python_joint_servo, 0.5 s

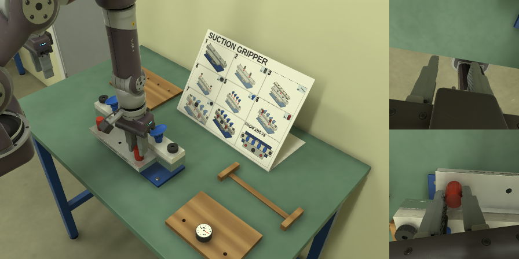R joints -7 52 19 108 -8 1 0, 385 -152 127, 0 0 -100, -25 97 0, 24. L joints 13 20 43 107 0 10 -12, 349 253 212, 0 0 -100, 0 -100 0, 44. Torso joints 934. Base. Camera -35 -786 838, 54 53 -65, 70 -71 0
right.servo_j([-0.114, 0.911, 0.340, 1.880, -0.137, 0.009, -0.002])
right.gripper.move(0.024)
left.servo_j([0.219, 0.357, 0.747, 1.866, -0.002, 0.169, -0.212])
left.gripper.move(0.044)
torso.move(0.934)
base.move(0.000, 0.000, 0.000)

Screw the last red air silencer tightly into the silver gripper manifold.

right.servo_j([-0.114, 0.918, 0.321, 1.897, -0.129, 0.006, -0.008])
right.gripper.move(0.039)
left.servo_j([0.218, 0.358, 0.746, 1.864, -0.003, 0.170, -0.211])
